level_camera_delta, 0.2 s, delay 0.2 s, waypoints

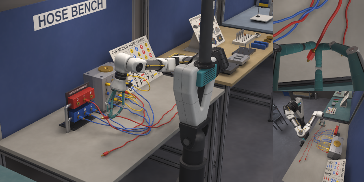R -124 1027 2011, -23 96 -17, 25 -12 -96, 0, tips 0 -12 198, 1 1 198, -5 3 196. Base. Camera 1159, 0 40 92, 100 0 0

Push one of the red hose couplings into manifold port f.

R500466573501542501546t500529487i464478476m532481481 B500501500
